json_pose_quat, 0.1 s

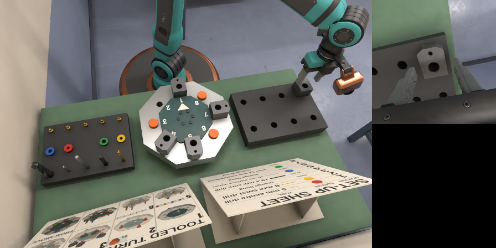R 382 496 108, 0 0 -100, -18 98 0, 60. Camera 905 34 777, -47 4 -88, 3 100 3
{"arm": {"position": [0.382, 0.496, 0.108], "rotation": [0.001, 0.091, -0.996, 0.002], "gripper": 0.060}}

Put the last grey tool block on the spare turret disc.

{"arm": {"position": [0.382, 0.496, 0.103], "rotation": [0.001, 0.091, -0.996, 0.001]}}
